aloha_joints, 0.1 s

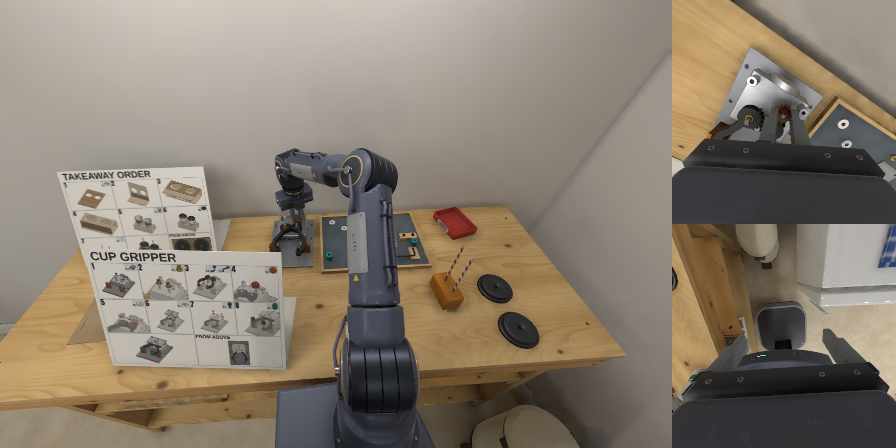R joints -39 18 -3 97 -16 77 41, 373 -49 254, 0 0 -100, 0 -100 0, 110. L joints 84 38 -44 64 37 67 -11, -87 744 72, -3 5 -100, 91 40 0, 16. Torso joints 531. Base. Head 84 45. Camera -21 83 687, 7 70 -71, 99 -11 0
[1.460, 0.665, -0.766, 1.110, 0.649, 1.169, -0.186, 0.15, -0.674, 0.317, -0.053, 1.693, -0.272, 1.350, 0.711, 1.00, 0.531, 0.000, 0.000, 0.000, 1.464, 0.784]

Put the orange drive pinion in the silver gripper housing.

[1.462, 0.667, -0.766, 1.107, 0.649, 1.171, -0.186, 0.29, -0.674, 0.317, -0.053, 1.694, -0.272, 1.349, 0.711, 1.00, 0.531, 0.000, 0.000, 0.000, 1.464, 0.784]
